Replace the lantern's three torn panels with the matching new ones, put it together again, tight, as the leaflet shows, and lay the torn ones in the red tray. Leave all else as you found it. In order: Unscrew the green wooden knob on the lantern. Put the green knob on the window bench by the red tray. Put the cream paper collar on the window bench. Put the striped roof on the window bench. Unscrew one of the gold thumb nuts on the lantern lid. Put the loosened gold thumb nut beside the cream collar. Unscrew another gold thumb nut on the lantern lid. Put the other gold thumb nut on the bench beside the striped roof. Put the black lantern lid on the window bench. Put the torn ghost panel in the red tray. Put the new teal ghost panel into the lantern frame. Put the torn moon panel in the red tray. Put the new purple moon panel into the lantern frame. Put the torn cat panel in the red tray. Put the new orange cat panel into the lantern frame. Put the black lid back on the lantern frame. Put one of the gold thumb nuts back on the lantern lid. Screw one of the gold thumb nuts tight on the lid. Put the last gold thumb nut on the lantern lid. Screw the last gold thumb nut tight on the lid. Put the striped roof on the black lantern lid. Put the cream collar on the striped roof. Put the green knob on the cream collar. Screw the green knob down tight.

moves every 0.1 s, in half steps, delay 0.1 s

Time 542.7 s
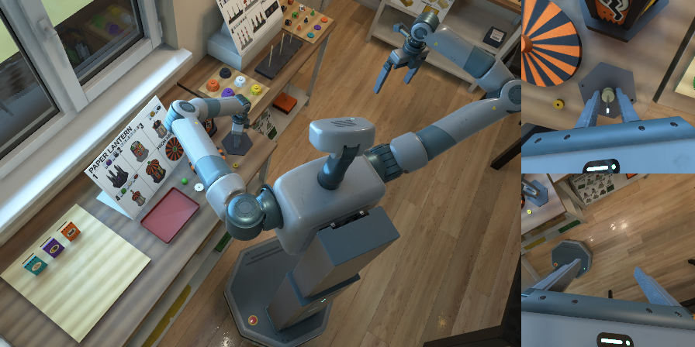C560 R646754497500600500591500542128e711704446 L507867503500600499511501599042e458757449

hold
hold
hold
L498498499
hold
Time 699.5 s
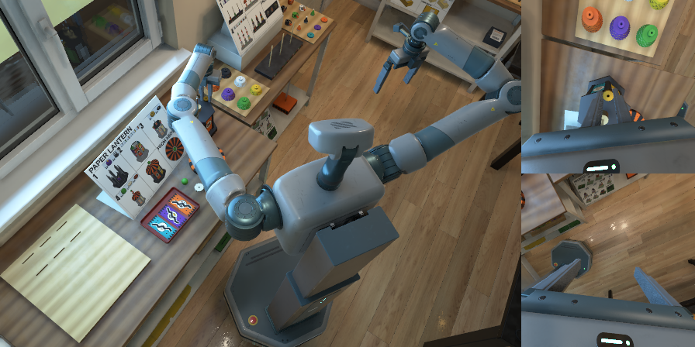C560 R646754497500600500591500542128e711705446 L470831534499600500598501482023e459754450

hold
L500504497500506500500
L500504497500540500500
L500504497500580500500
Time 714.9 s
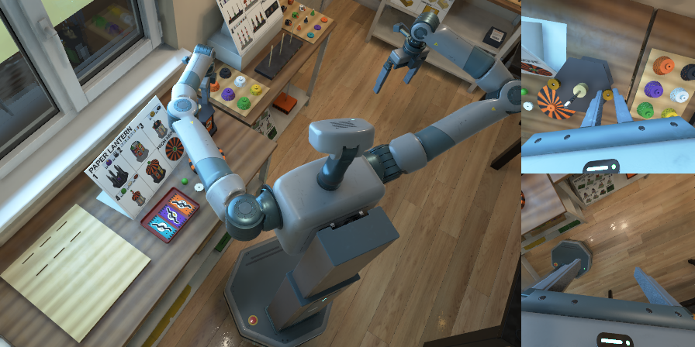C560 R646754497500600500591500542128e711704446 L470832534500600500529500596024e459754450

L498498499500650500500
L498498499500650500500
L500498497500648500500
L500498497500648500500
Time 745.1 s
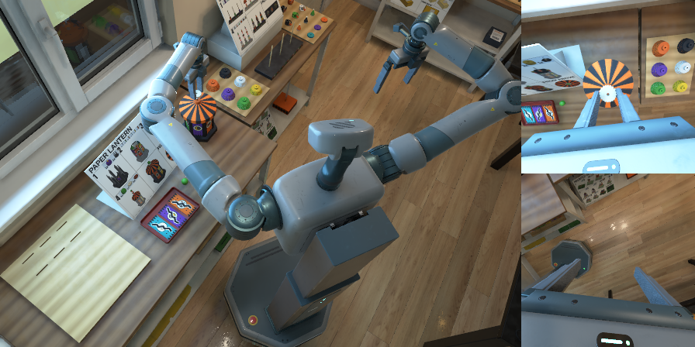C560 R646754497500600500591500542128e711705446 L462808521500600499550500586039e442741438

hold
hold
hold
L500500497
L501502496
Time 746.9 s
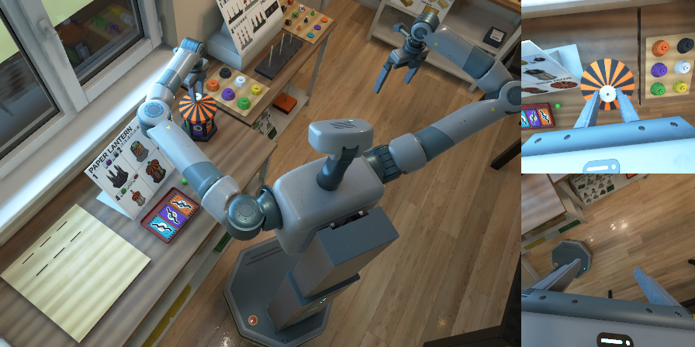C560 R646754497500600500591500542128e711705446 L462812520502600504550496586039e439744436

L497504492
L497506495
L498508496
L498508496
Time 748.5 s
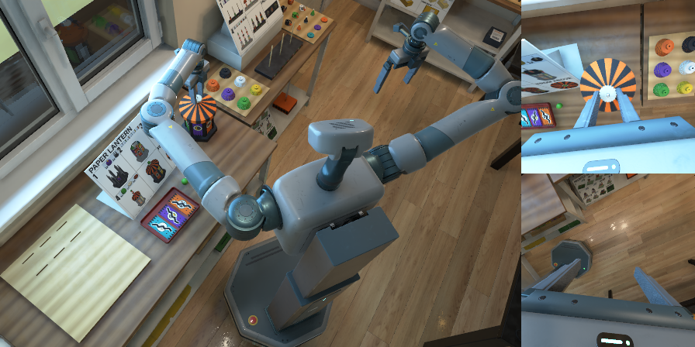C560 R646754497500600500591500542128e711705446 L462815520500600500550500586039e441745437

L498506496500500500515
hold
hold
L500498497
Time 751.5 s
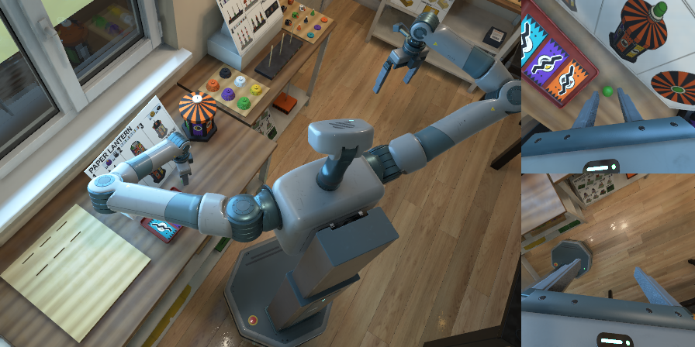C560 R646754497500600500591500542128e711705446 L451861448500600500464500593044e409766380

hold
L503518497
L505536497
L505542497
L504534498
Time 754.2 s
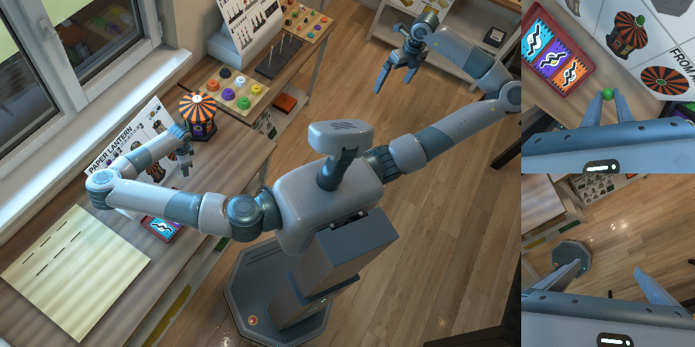C560 R646754497500600500591500542128e711705446 L453848452500600500461500592027e408761382

L509378576500486500500e515442565
L511380583500486500500
L513384587500486500500
L517390591500486500500
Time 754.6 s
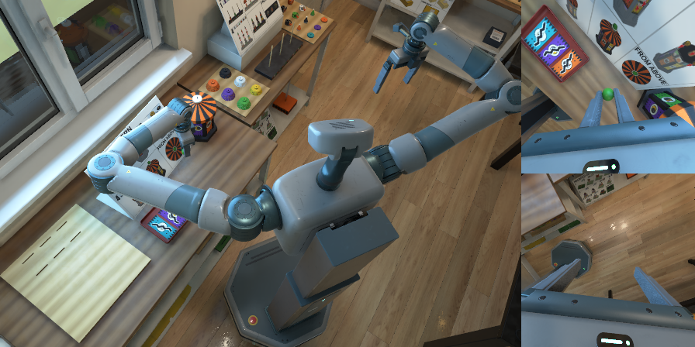C560 R646754497500600500591500542128e711705446 L454829465500600500455500589027e410752391

L518398596500486500500
L518402599502486501500
L517408604502486501500
L516416608502486501500
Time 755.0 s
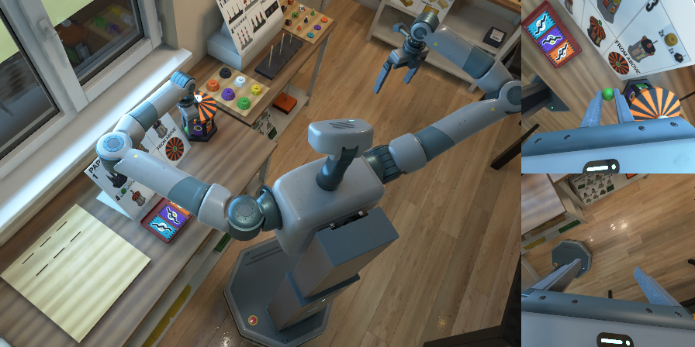C560 R646754497500600500591500542128e711705446 L457812481501600500448501585027e416744404

L514432610502486501500
L513458617502488501500
L515482621502488501500
L517504622502488501500
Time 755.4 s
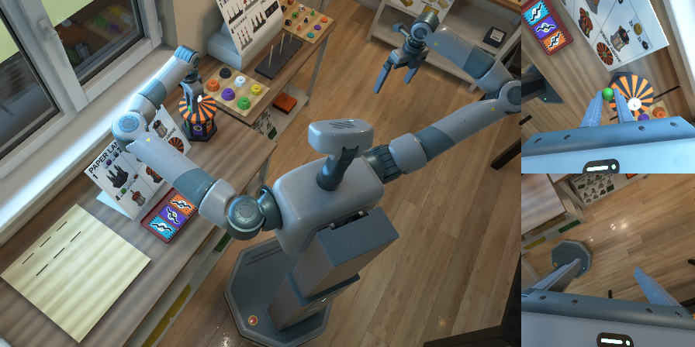C560 R646754497500600500591500542128e711705446 L460802499501600499442501581027e425739419

L516516614503488500500
L511522591504490501500
L506526563
L500526534503496503500
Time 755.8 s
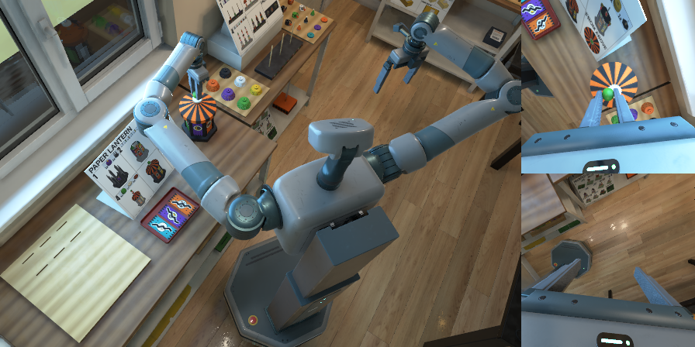C560 R646754498500600500591500542128e711705446 L462804517501600499437501577027e438740434

L497524513502498501500
L497516503
hold
L498502499
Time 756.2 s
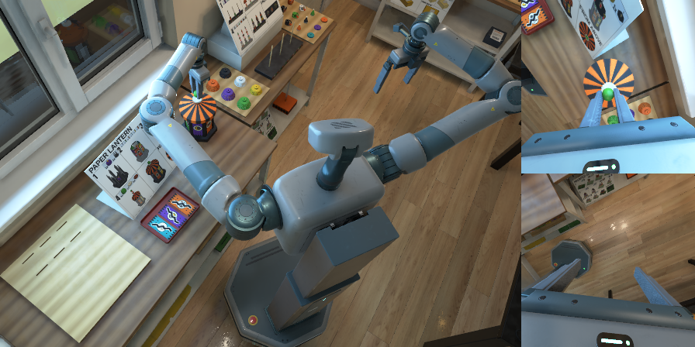C560 R646754497500600500591500542128e711705446 L462808520500600500436500577027e441742437

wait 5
L498498496
hold
hold
L498500496
L498502499
L498504499
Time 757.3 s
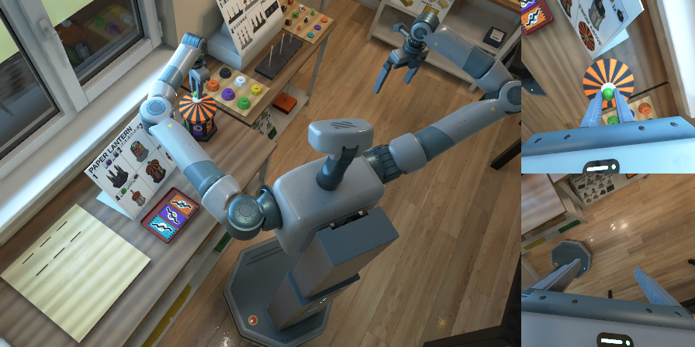C560 R646754497500600500591500542128e711705446 L462808521500600500436500577027e441742437

L498508499
L497514497
L498518496
L498514496
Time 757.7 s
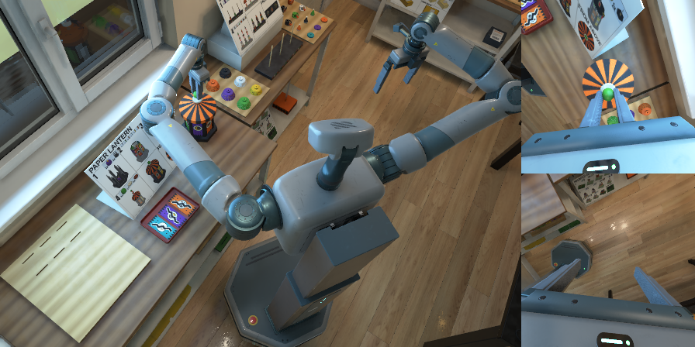C560 R646754497500600500591500542128e711705446 L462810521500600500436500577027e442743438

hold
hold
hold
hold
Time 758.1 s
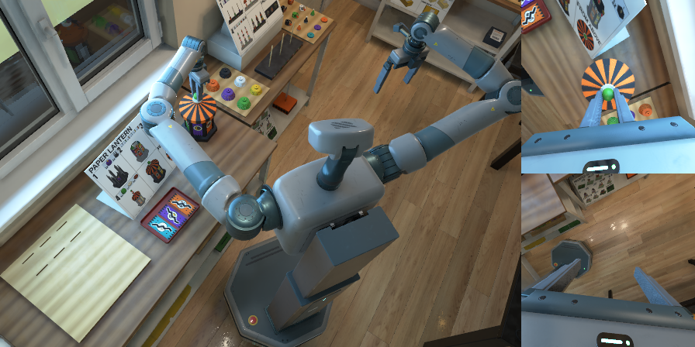C560 R646754497500600500591500542128e711705446 L462812521500600500436500577027e441744438

L498502496
L498506496
L498508496
L498504496500508500500
L498504496500544500500
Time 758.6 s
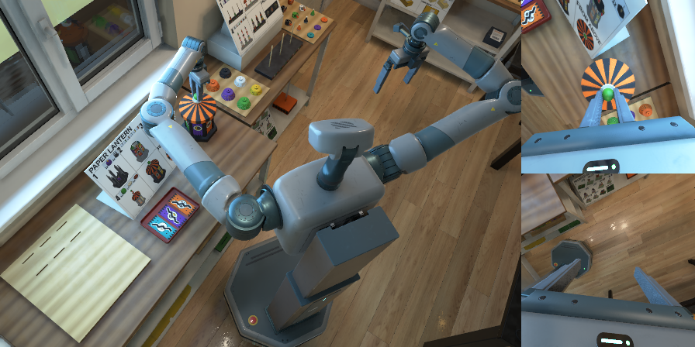C560 R646754497500600500591500542128e711705446 L462812521500600500436500577027e441744438

L498504496500586500500
L498504496500618500500
L497504497500634500500
L497504497500640500500
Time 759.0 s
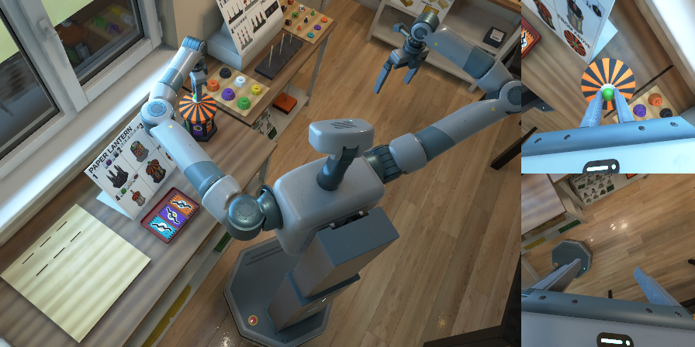C560 R646754497500600500591500542128e711705446 L462812521500600500467500594027e442744438

L497504497500642500500
L497504497500642500500
L497504497500642500500
L496504499500642500500
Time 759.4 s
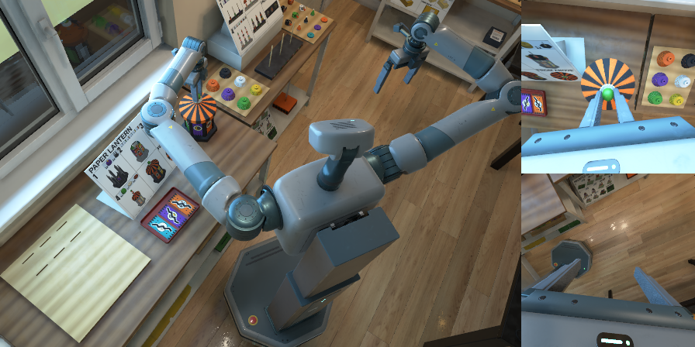C560 R646754497500600500591500542128e711705446 L462812520500600500542500591027e442745438

L496504499500644500500
L497504500500644500500
L497504500500642500500
L497504500500642500500
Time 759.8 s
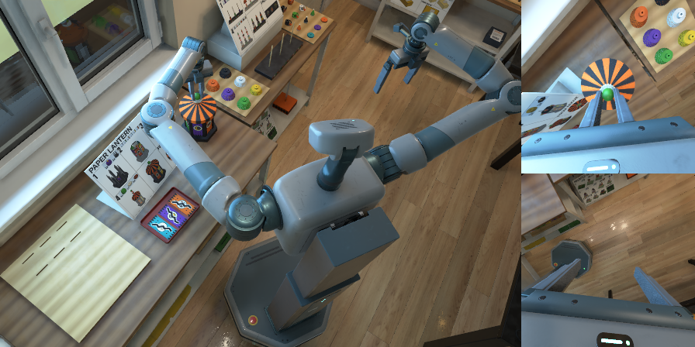C560 R646754497500600500591500542128e711705446 L462812520500600499594500534027e441745438

L499504502500642500500
L499504502501642498500
L500504500501642498500
L500504500501644498500
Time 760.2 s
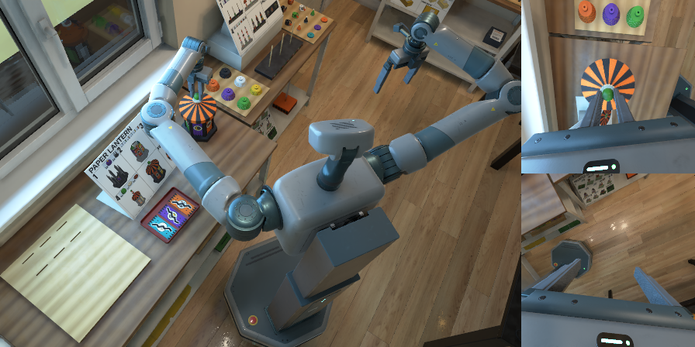C560 R646754497500600500591500542128e711705446 L462812520499600499591500457027e442745438

L500504500500644500500
L500502500500644500500
L500502500500642500500
L501502498500642500500
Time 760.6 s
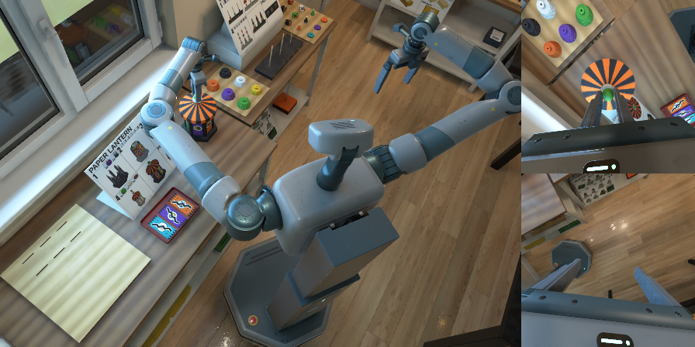C560 R646754497500600500591500542128e711705446 L462812520499600500533500406027e441746438

L501504498500642500500
L501502498500644500500
L501502498500644500500
L501502498500642500500
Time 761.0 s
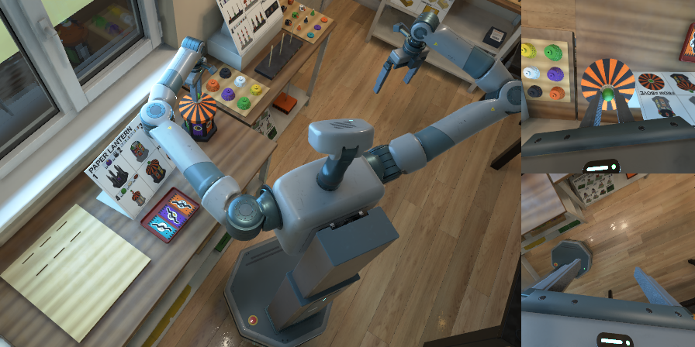C560 R646754497500600500591500542128e711705446 L462812521499600501457500410027e441746437

L500502497500642500500
L500504497500642500500
L498504496500636500500
L498504496500600500500
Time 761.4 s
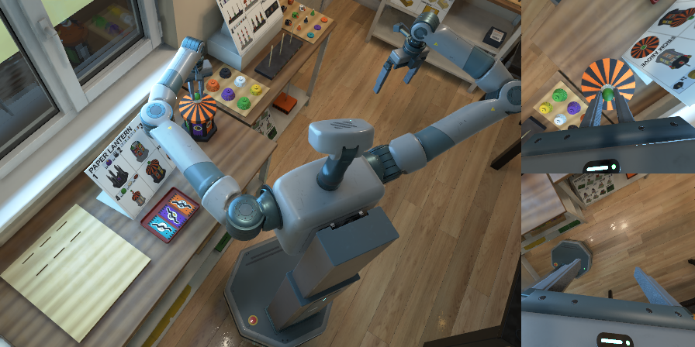C560 R646754497500600500591500542128e711705446 L462812521500600501406500467027e441746437

hold
hold
hold
hold
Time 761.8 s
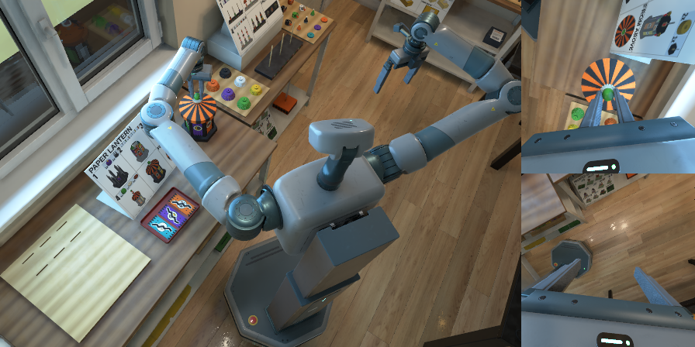C560 R646754497500600500591500542128e711705446 L462812521500600501400500509027e441746437

hold
L498504496499502502515
L498504496499500502511
hold
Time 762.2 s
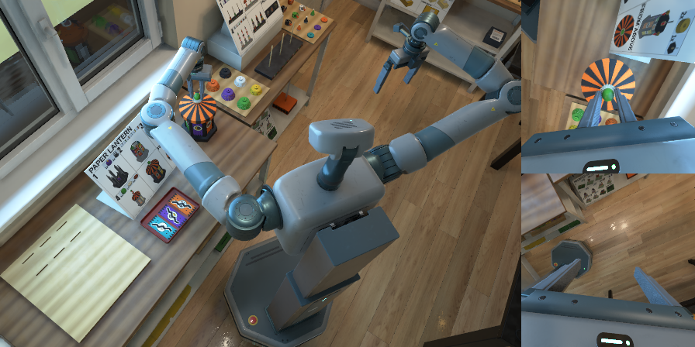C560 R646754497500600500591500542128e711705446 L462813521500600500400500510042e441746438

L500498497500500500500
L500496497500476500500
L500496497501432498500e503496503
L500496497501390498500
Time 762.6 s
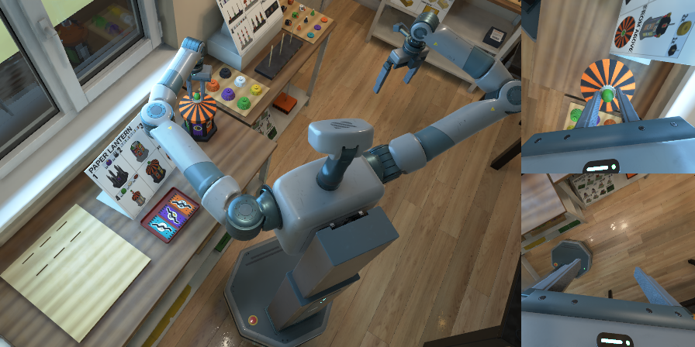C560 R646754497500600500591500542128e711705446 L462813521500600500400500504038e442746438

L500496497500364500500
L500498497500354500500
L500498497500350500500
L498498496500350500500
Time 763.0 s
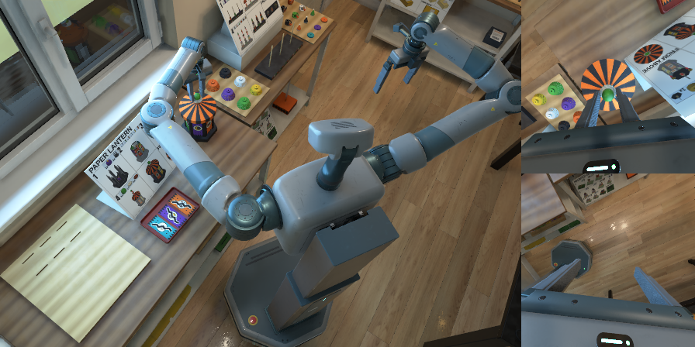C560 R646754497500600500591500542128e711705446 L462813521500600500423500436038e442745438

L498498496500350500500
L498498496500350500500
L498498496500350500500
L498498496500350500500
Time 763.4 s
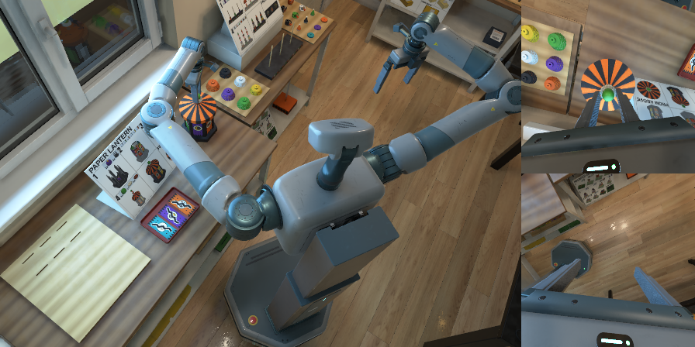C560 R646754497500600500591500542128e711705446 L462813521500600500496500400038e441746438

L498498496502350501500
L500498497502350501500
L500498497502350501500e505492504
L500498497500350500500
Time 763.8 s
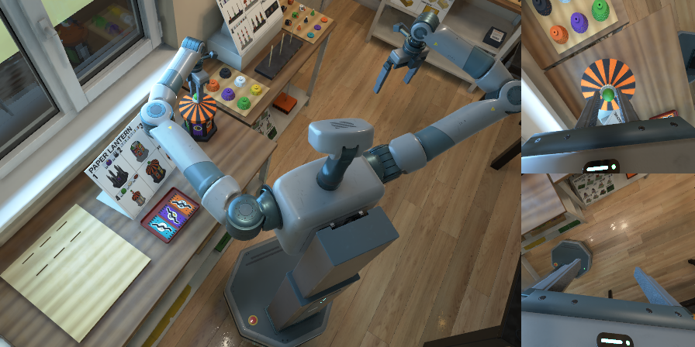C560 R646754497500600500591500542128e711705446 L462813520499600500572500430038e441746438

L500496497500350500500
L501496498500350500500
L501496498502350501500
L500496497502350501500
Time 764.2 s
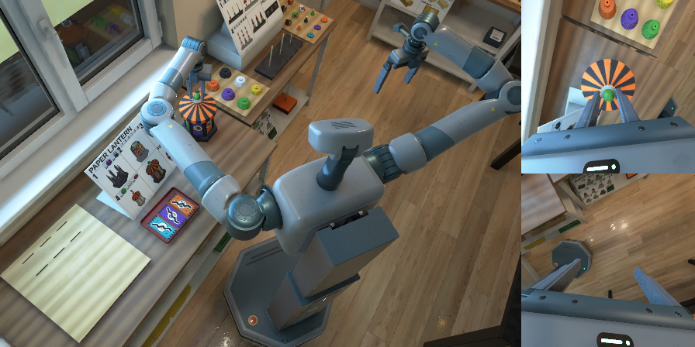C560 R646754497500600500591500542128e711705446 L462813521500600499600500506038e442744438

L498496496502350501500
L498498496500350500500
L498498496501350498500
L500498497500350500500
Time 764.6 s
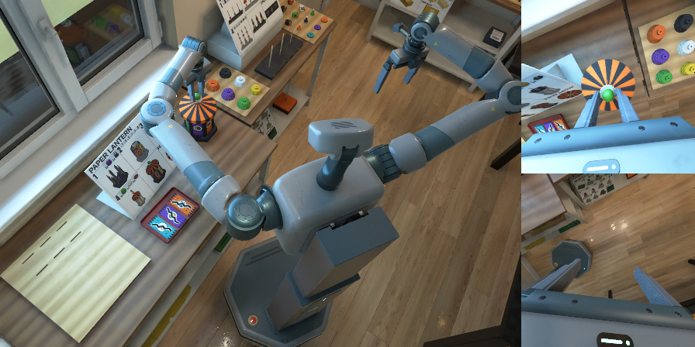C560 R646754497500600500591500542128e711705446 L462812521500600499562501578038e442744438

L500498497500350500500
L500496497500374500500
L500498497500418500500
hold
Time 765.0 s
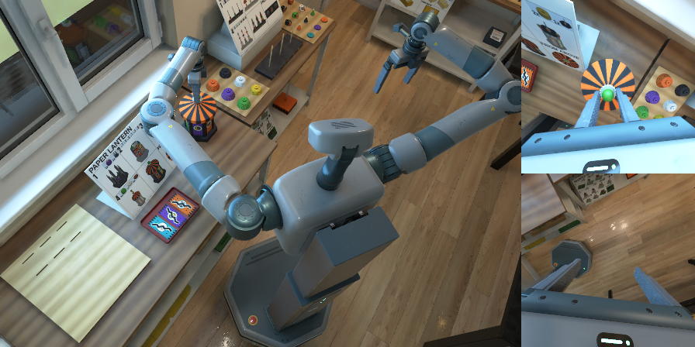C560 R646754497500600500591500542128e711705446 L462812521500600500490500599038e442744438

hold
hold
hold
L500498497500500500462
hold
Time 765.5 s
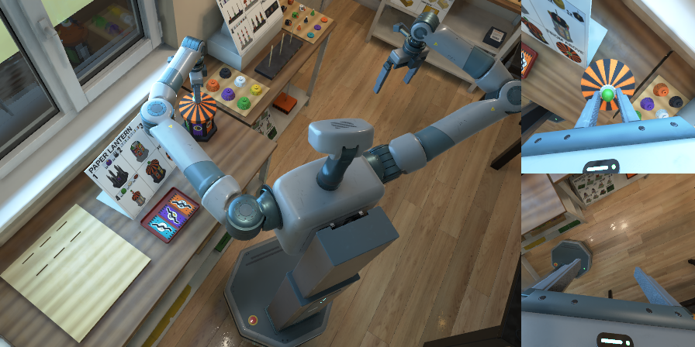C560 R646754497500600500591500542128e711705446 L462812521500600500479500598038e442744438

hold
hold
L500498497500524500500
L498498499500564500500
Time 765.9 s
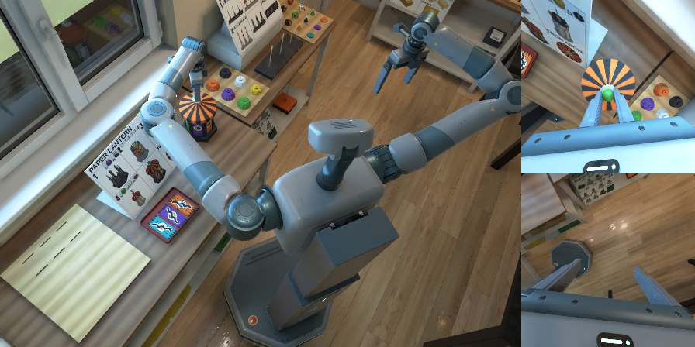C560 R646754497500600500591500542128e711705446 L462812521500600500479501598027e442744438

L498498499500602500500
L497498497500626500500
L497498497500636500500
L497498497500638500500
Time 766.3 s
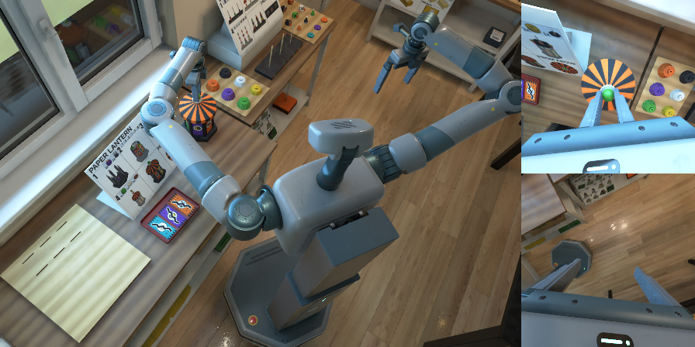C560 R646754497500600500591500542128e711705446 L462812521500600499523501597027e442744438

L497498497500638500500
L497498497500638500500
L497498497500638500500
L497498497500638500500
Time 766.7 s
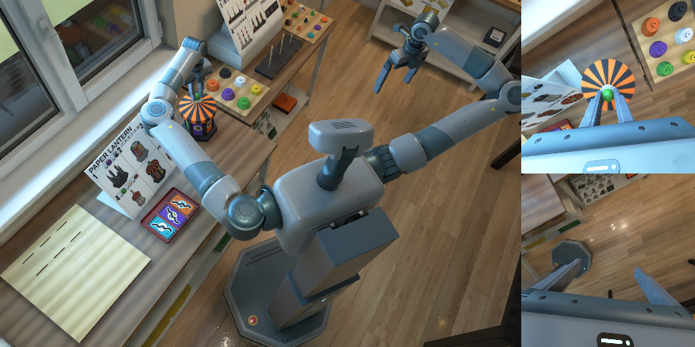C560 R646754497500600500591500542128e711705446 L462812521500600499585500553027e441745438

L497498497500640500500
L497498497500640500500
L497498497500640500500
L497498497500638500500
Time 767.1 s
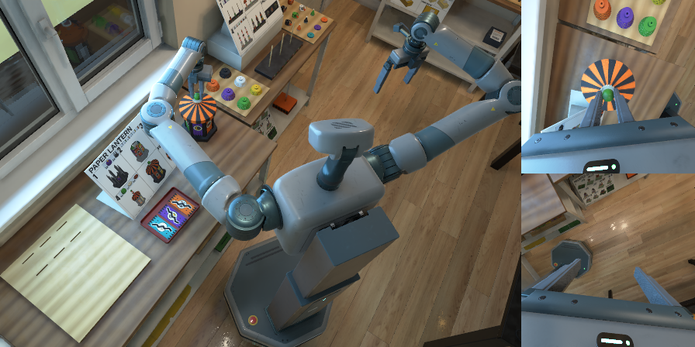C560 R646754497500600500591500542128e711705446 L462813521499600500598500479027e441745438

L497498497500638500500
L497498497500638500500
L497498497500638500500
L497498497500638500500
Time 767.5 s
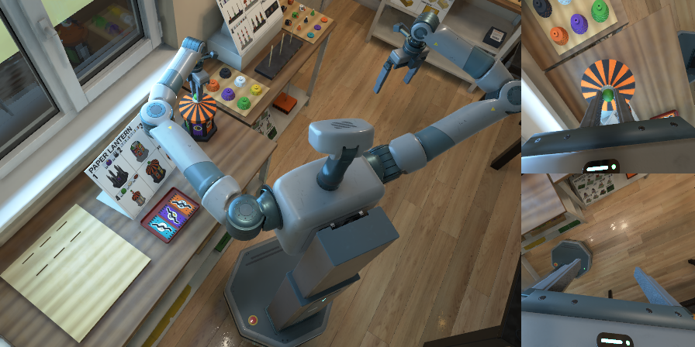C560 R646754497500600500591500542128e711705446 L462813520499600500555500417027e441745437

L497498497500638500500
L497498497500640500500
L497498497500640500500
L497498497500638500500
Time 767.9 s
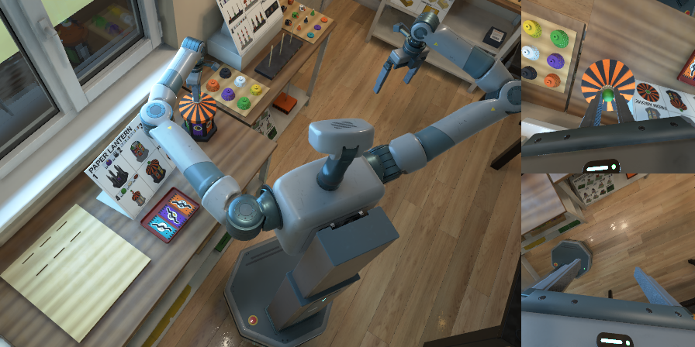C560 R646754497500600500591500542128e711705446 L462813520500600501482500402027e441746437

L497498497500638500500
L497498497500638500500
L497498497500638500500
L498498496500638500500
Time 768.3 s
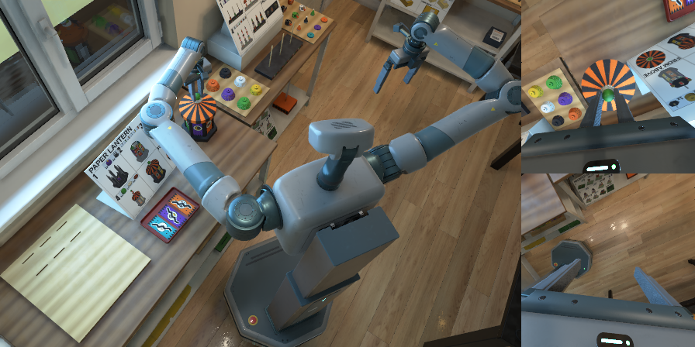C560 R646754497500600500591500542128e711705446 L462813520500600500418501443027e441746437

L500498497500616500500
L498498499500576500500
hold
hold
